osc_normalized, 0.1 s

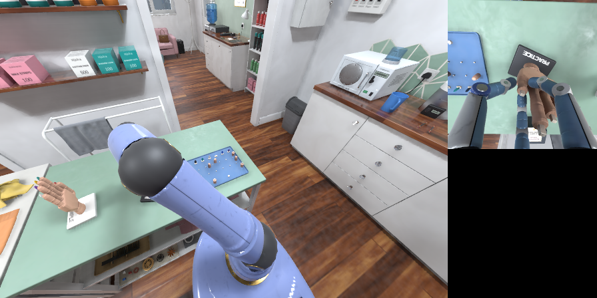R 493 238 158, 0 0 -100, 48 88 0, 25, tips 0 -20 146, 18 10 147, -18 10 147. Base. Camera 13 117 731, 62 -30 -72, -43 -90 0

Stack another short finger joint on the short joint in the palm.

[-0.001, -0.003, 0.038, 0.000, 0.000, 0.000, 0.64, 0.000, 0.000, 0.000, 0.000, 0.000, 0.000, 0.000, 0.000, 0.000, 0.000, 0.000, 0.000]
